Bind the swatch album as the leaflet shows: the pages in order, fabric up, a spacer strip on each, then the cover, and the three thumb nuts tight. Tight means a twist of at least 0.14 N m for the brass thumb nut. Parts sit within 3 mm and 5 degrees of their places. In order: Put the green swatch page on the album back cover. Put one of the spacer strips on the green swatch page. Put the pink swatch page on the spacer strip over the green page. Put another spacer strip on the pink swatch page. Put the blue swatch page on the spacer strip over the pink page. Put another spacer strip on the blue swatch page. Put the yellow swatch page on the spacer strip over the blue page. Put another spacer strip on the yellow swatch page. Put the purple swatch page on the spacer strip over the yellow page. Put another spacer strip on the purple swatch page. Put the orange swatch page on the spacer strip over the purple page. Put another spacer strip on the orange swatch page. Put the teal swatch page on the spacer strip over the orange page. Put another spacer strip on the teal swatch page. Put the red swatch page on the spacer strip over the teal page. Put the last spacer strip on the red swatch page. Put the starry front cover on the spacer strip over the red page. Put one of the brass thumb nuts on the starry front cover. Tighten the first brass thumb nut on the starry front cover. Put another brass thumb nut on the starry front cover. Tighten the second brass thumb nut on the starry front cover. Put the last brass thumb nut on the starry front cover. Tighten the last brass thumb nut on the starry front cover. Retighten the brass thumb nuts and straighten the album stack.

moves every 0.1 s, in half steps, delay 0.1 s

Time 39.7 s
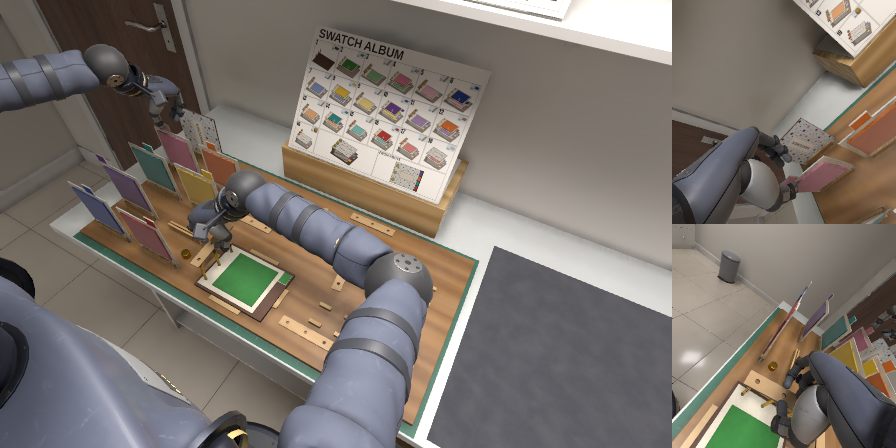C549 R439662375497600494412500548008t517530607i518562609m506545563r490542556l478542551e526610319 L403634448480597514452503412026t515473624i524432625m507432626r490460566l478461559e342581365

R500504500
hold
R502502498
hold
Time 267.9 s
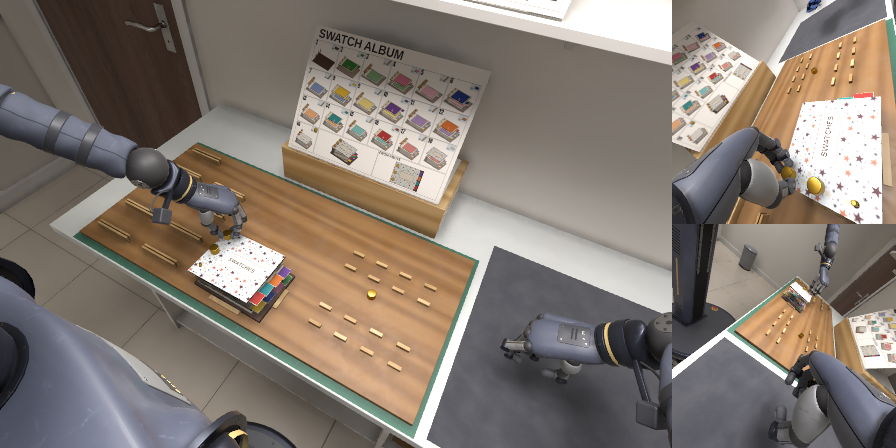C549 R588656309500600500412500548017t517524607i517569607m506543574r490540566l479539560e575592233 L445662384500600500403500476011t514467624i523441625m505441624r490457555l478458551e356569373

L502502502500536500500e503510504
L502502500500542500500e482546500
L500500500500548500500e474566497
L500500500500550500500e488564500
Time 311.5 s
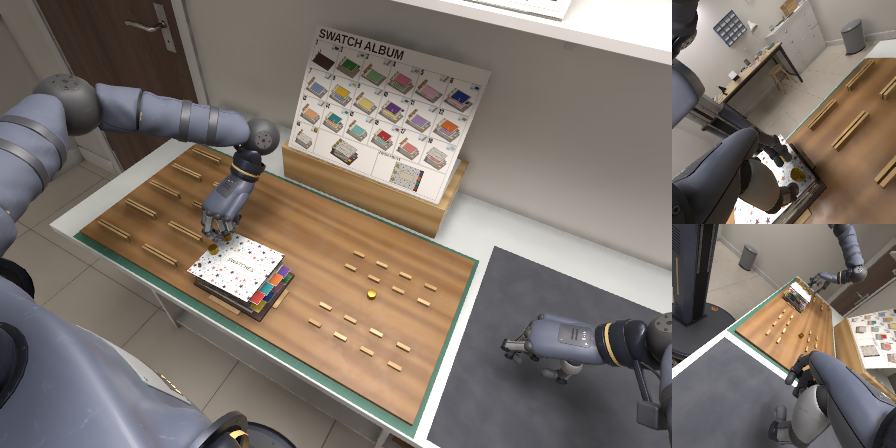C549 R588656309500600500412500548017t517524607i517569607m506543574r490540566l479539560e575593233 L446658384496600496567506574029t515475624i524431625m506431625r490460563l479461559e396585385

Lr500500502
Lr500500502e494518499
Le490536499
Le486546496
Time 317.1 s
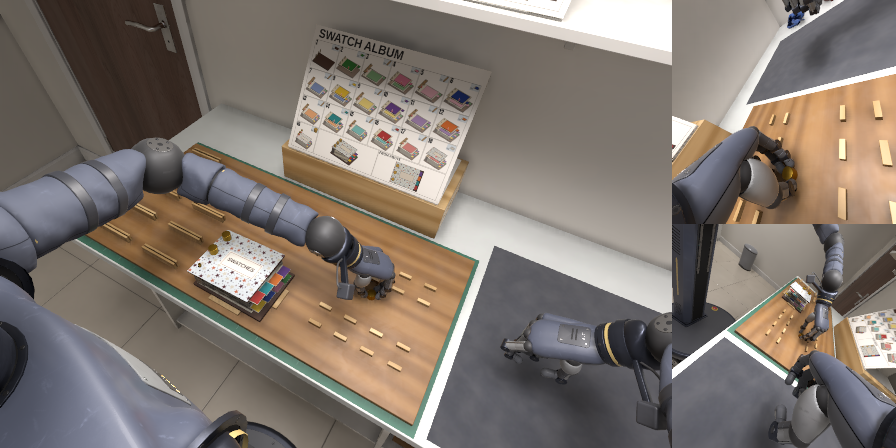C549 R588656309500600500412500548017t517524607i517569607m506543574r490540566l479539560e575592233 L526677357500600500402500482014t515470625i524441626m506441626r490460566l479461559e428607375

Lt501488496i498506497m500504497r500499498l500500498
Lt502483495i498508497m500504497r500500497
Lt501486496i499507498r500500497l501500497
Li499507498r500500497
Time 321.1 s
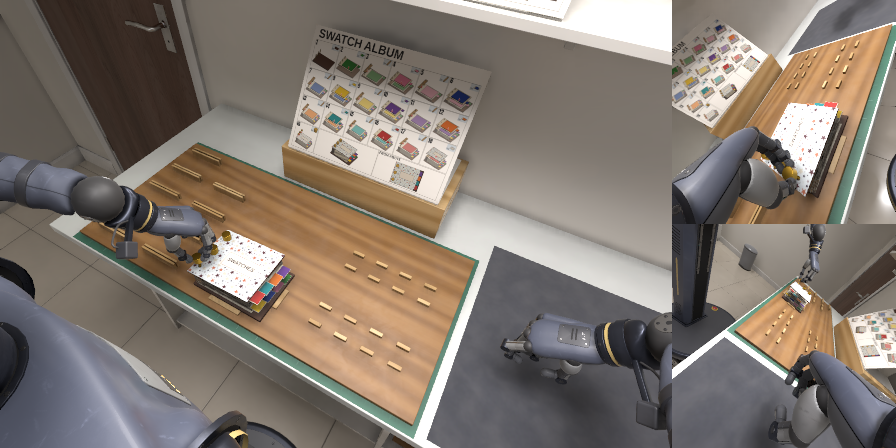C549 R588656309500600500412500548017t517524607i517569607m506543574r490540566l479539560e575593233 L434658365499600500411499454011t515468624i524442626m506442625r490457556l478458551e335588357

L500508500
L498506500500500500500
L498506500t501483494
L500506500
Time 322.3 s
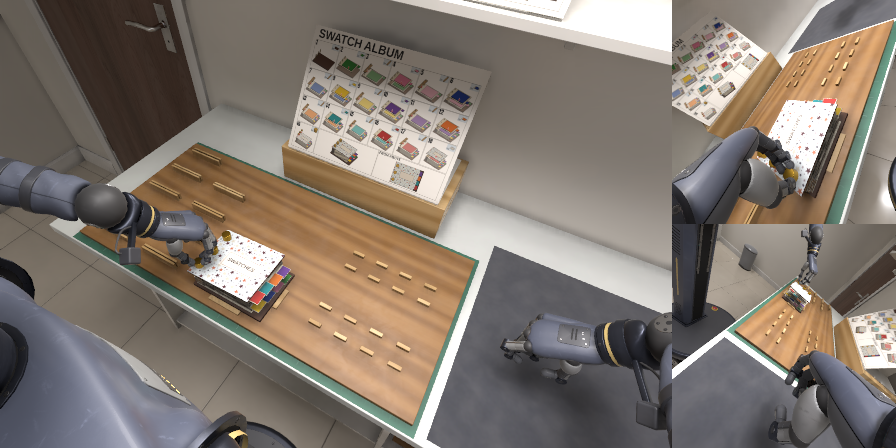C549 R588656309500600500412500548017t517524607i517569607m506543574r490540566l479539560e575593233 L434661365500600500412500453009t514468624i524444625m507443625r490457556l478458551e335589358

L498504498500540502500
L498504498498552500500e498484500
L498504500498560500500
L498504500500564500500
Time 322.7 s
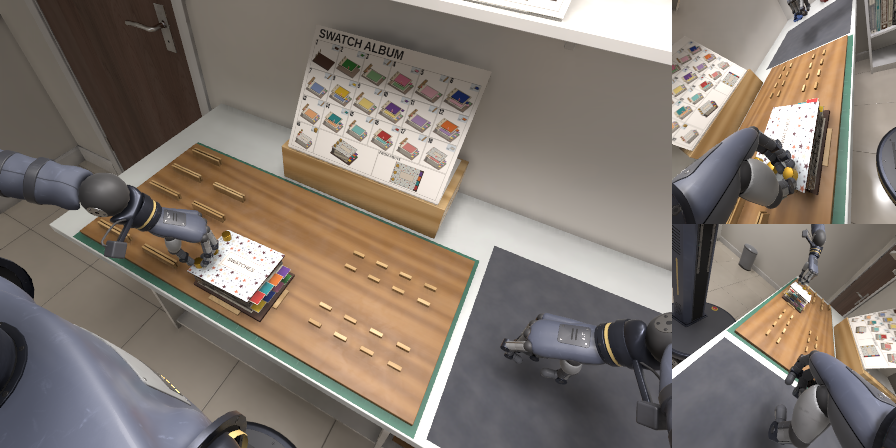C549 R588656309500600500412500548017t517524607i517569607m506543574r490540566l479539560e575592233 L434661365500600500401500488011t515468624i525443626m506442625r490457556l478458551e335586358

L500504498500566500500
L500504498500568500500
L500504500498570500500
L500504500498580500500e545498540
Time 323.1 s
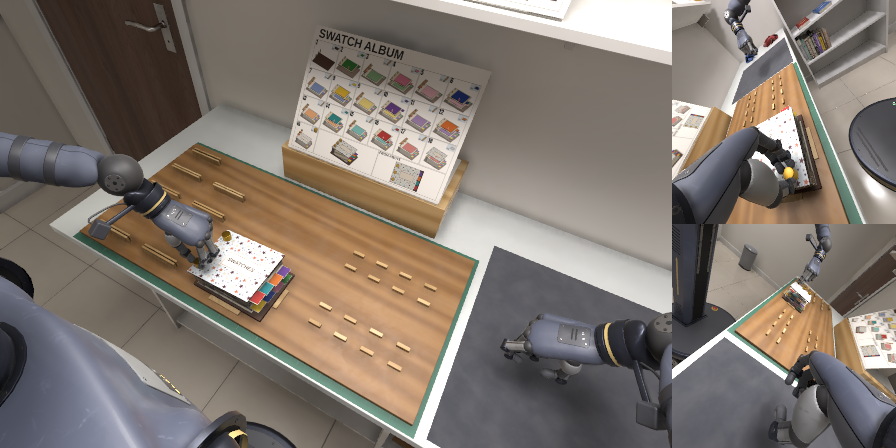C549 R588656309500600500412500548017t517524607i517569607m506543574r490540566l479539560e575592233 L434661365500600501407500537011t515468624i525443626m506443625r490457556l478458551e340586363

L498504500500594500500
L498504498500604500500e577500555
L498504498500610502500t501482494i497510497m500506498
L498504498500612502500
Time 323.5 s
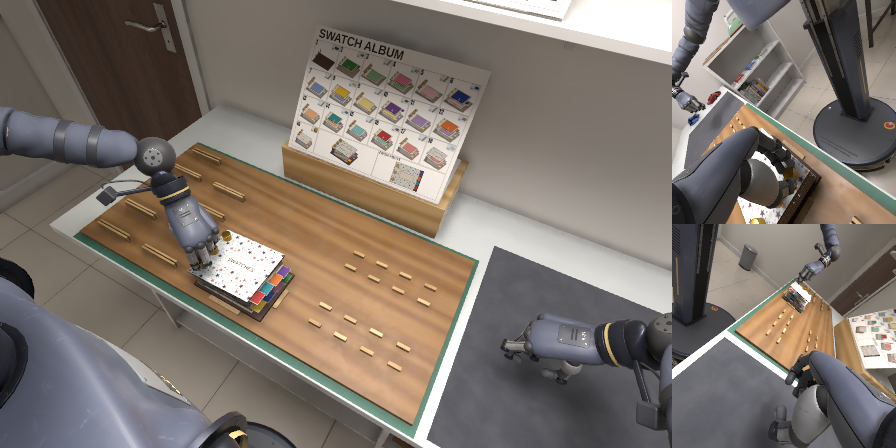C549 R588656309500600500412500548017t517524607i517569607m506543574r490540566l479539560e575593233 L434661365500600501447499585011t515468624i525442626m506442625r490457556l478458551e350586371

L498504498498614502500e597500545
L498504500498616502500
L498504500500616502500e593492531
L498504500500614500500
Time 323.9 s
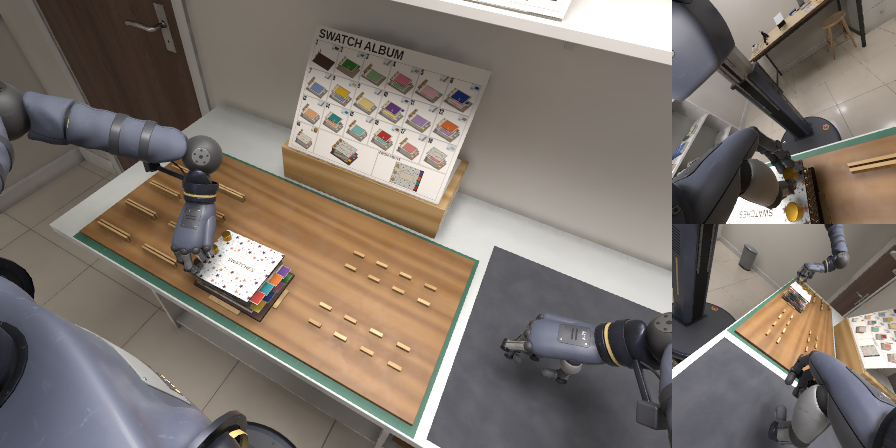C549 R588656309500600500412500548017t517524607i517569607m506543574r490540566l479539560e575592233 L434661364501600500529500596011t515468624i524442626m506442625r490457556l478458551e370586380

L498504502500614500500e578490517
L498504502500614502500
L500504502502614502500
L500504502502614502500e550484505
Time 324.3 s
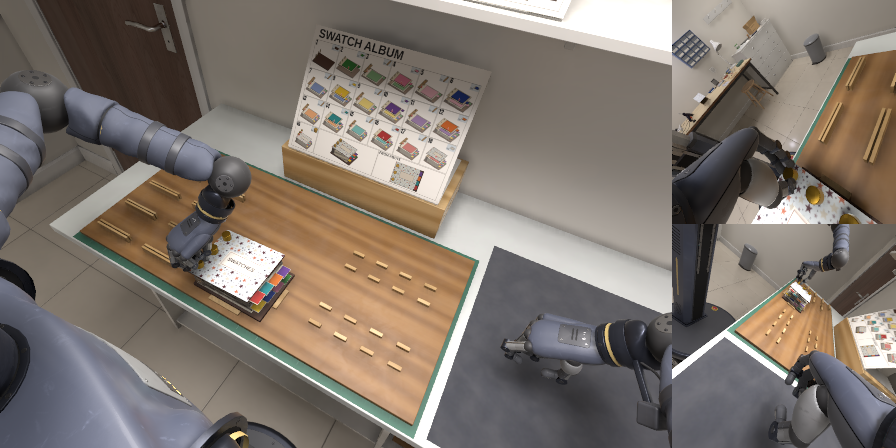C549 R588656309500600500412500548017t517524607i517569607m506543574r490540566l479539560e575593233 L434661365501600500591499542011t515468624i524442626m506442625r490457556l478458551e386584384

L500504500500614500500
L500504500500582500500
hold
L500504500500508502500
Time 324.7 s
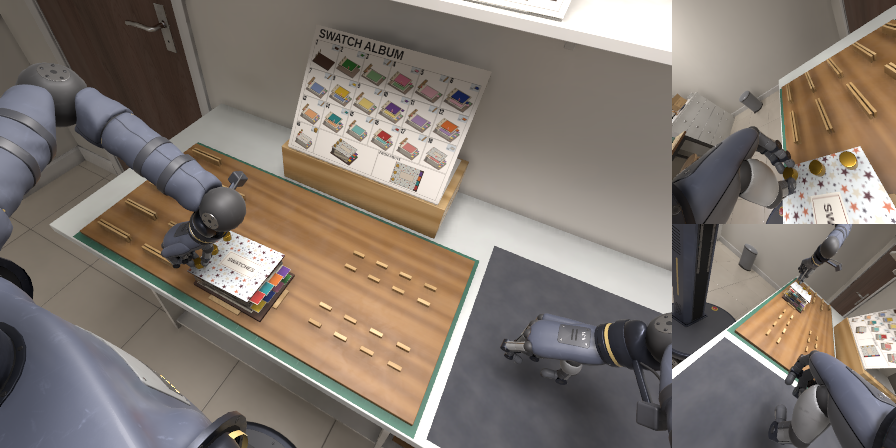C549 R588656309500600500412500548017t517524607i517569607m506543574r490540566l479539560e575592234 L434661365501600500597499476011t515468624i524442626m506442625r490457556l478458551e394581385

hold
L500500500500500500500
Li498511496
hold
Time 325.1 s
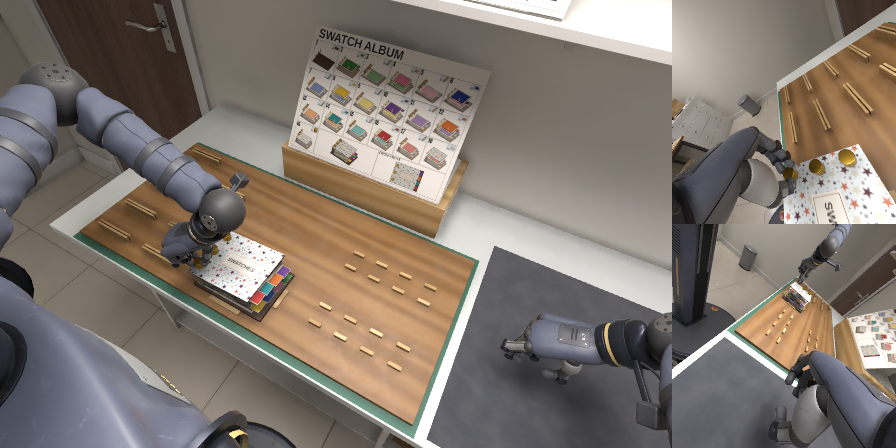C549 R588656309500600500412500548017t517524607i517569607m506543574r490540566l479539560e575592233 L434661365500600500597500476011t515468624i524442626m506442625r490457556l478458551e394580385

hold
hold
L500500500
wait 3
L500502500500504500500t501489497i498507498m500504499
L500504500t500498500i500501500m500501500
L498500500500490500500t500501500i500499500m500499500
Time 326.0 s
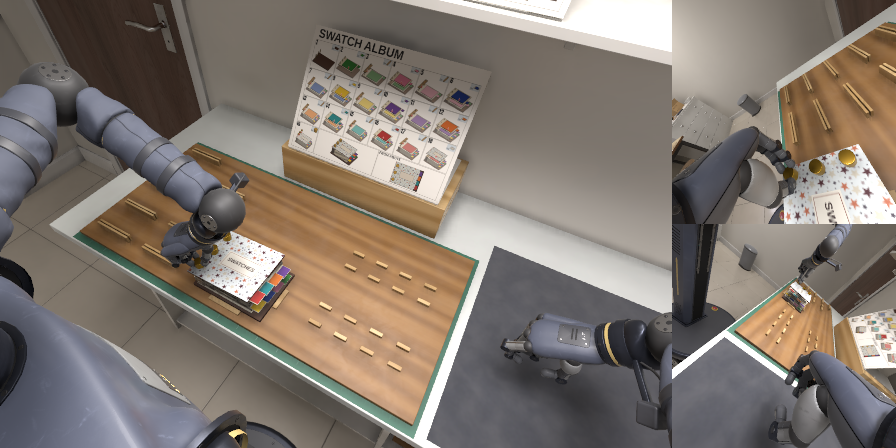C549 R588656309500600500412500548017t517524607i517569607m506543574r490540566l479539560e575592233 L434661365500600500597500475011t515468624i525443626m506442626r490457556l478458551e394580385

L498498502500470500500t500502500i500498500m500497500
L500500502500446500500t500503499i500496499m500496499
L500500500500426500500t500505499i500492499m500493499r500501502l500501501
L500500500500410500500i499493500m500495500e468510500
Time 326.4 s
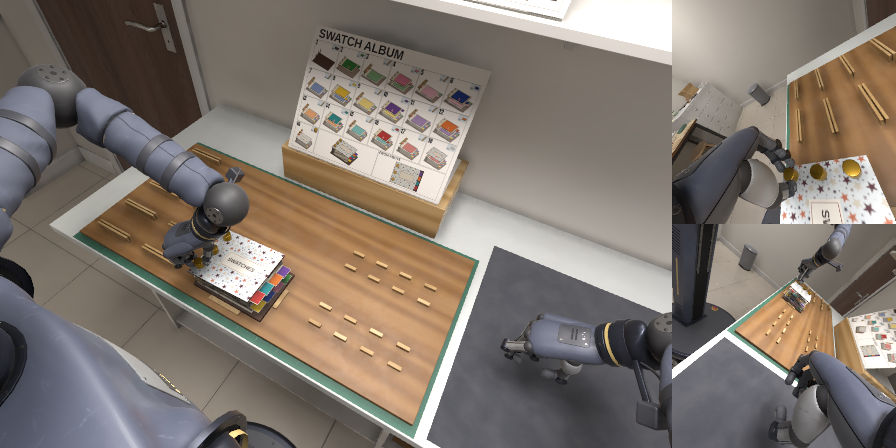C549 R588656309500600500412500548017t517524607i517569607m506543574r490540566l479539560e575592233 L434661365500600500600500496017t514471624i525440626m506439626r490457556l478458551e392582385

L498500500500400500500t501501500i499496500r500502506l500502505
L500498500500396498500t501498501r500501504l500501504
L500500500500396498500e435506491
L498500500498396500500r500500502l501501503
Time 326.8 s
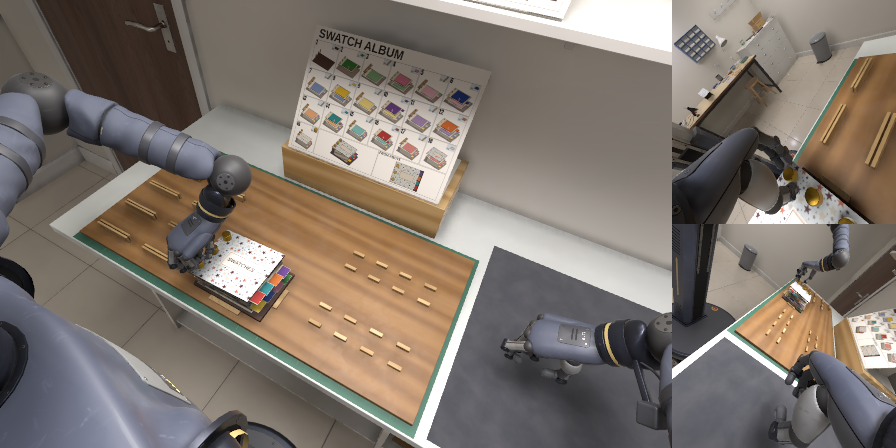C549 R588656309500600500412500548017t517524607i517569607m506543574r490540566l479539560e575592233 L434661365500600501577500564025t515474624i524434626m506434626r490459561l478460555e384585384

L500500500498398500500
L500500500500398498500r500500502l501501503e419504475
L498500500500396498500r500500502
L498500500500396498500e412494462
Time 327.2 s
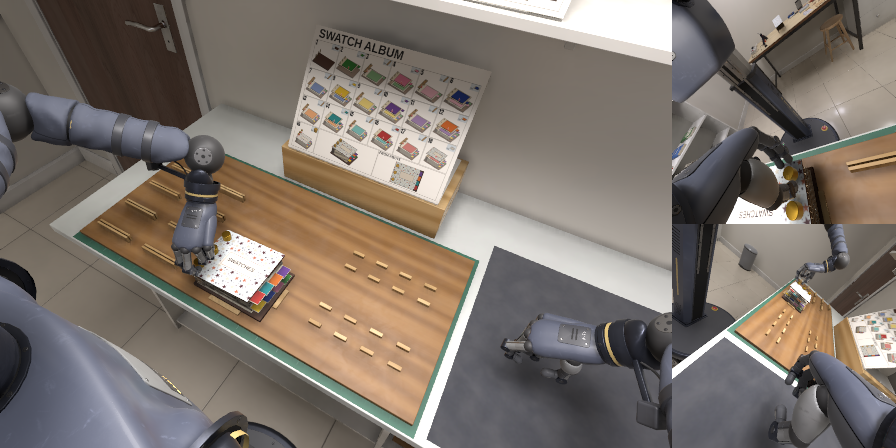C549 R588656309500600500412500548017t517524607i517569607m506543574r490540566l479539560e575593233 L434661365500600500510500599024t515472625i524434626m506434626r490459563l479461558e368586380

L498502498500396500500r500500502
L500498498500396500500
L500500498502400498500
L500500498502408498500r500501501
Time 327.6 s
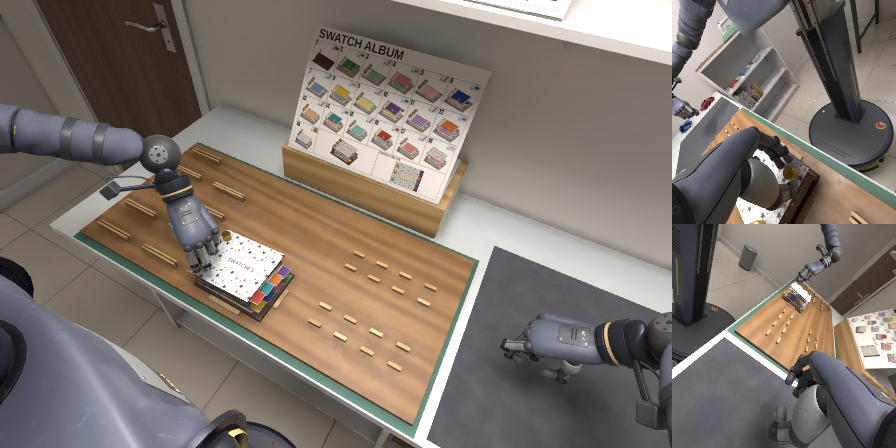C549 R588656309500600500412500548017t517524607i517569607m506543574r490540566l479539560e575592234 L434661365499600500436500577024t515472625i524434626m506434626r490459565l479461559e350586370

L498500498502416498500
L500500498500422498500
L500498498500428498500
L501498496500432500500
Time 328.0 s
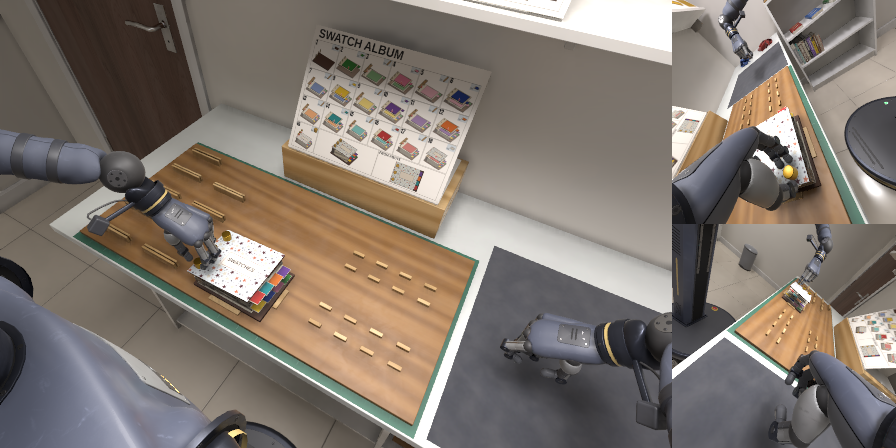C549 R588656309500600500412500548017t517524607i517569607m506543574r490540566l479539560e575592234 L434661365499600500403499523024t515472625i524434626m506434626r491460566l479461559e338586361

L501500496500432500500
Re500498500 L500504500500432500500e491522489
L502504502500436500500
L502504502500448500500
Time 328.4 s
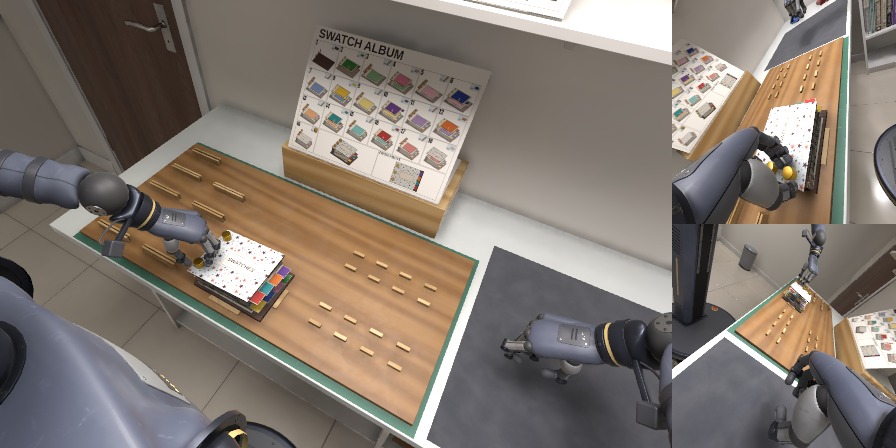C549 R588656309500600500412500548017t517524607i517569607m506543574r490540566l479539560e575592234 L434661364499600499406499467024t515472625i524434626m506434626r491460566l479461559e334589357

L502500502502464498500
hold
L500500500
L500500500500500500500
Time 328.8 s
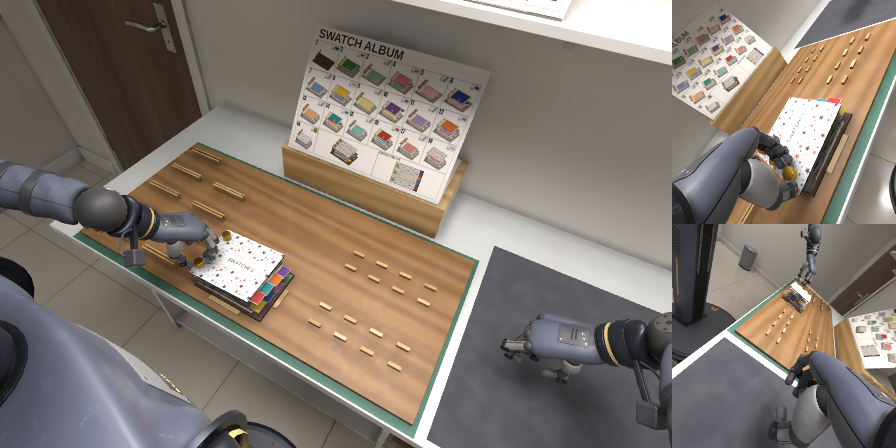C549 R588656309500600500412500548017t517524607i517569607m506543574r490540566l479539560e575592233 L434661365500600500415500447024t515472625i524434626m506434626r491460566l479461559e335590358

hold
L500500500500494500500t500494500i500506500m500506500
L500500500500482500500
L500500500500476500500t500494500i499506500m500506500
